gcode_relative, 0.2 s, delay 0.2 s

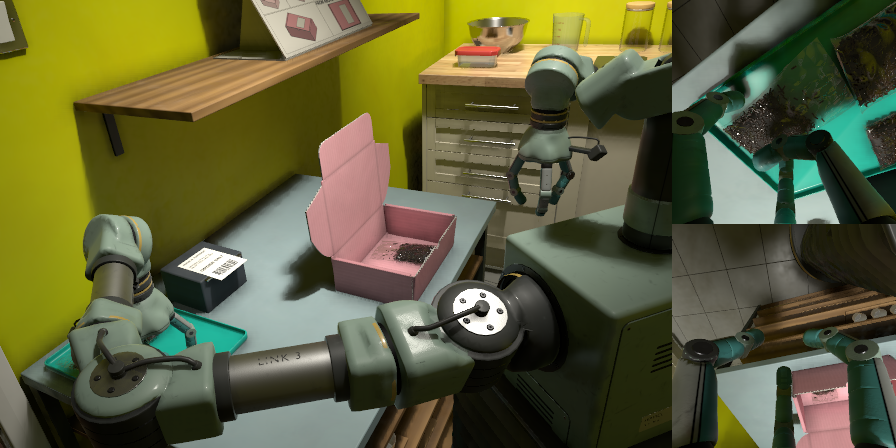R 384 -139 943, 0 1 -100, 1 100 1, 47, tips 0 -32 146, 27 16 146, -27 16 146. L 362 591 822, 0 0 -100, 74 67 0, 67, tips 0 -21 111, 48 -24 147, -44 -22 148. Base. Camera -357 476 1413, 85 -24 -48, -32 -94 -8

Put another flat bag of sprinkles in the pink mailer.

T1 G91 G1 X0.0 Y0.0 Z0.0 A0.0 B0.0 C0.0 S46.6
T2 G91 G1 X-0.5 Y-0.3 Z7.0 A0.0 B0.0 C0.0 S51.6
